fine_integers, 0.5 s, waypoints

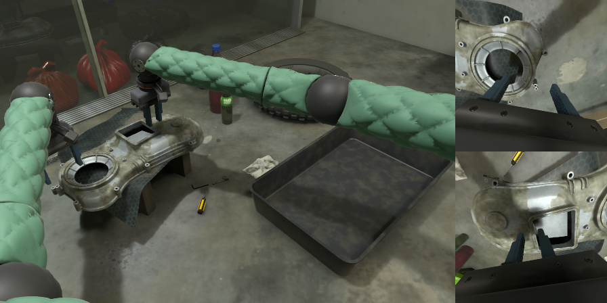R 1075 -69 274, 10 1 -99, -11 99 0, 28. L 1041 232 270, 0 0 -100, -18 98 0, 82. Camera 233 342 870, 60 -50 -63, -66 -75 -3
107463,-6902,27417,-1667,30333,45,2800,104058,23229,26994,-2762,31277,25,8200

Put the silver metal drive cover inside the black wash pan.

107253,-6552,25211,-1394,30348,126,2800,104698,22358,19573,-1354,31415,-65,6300
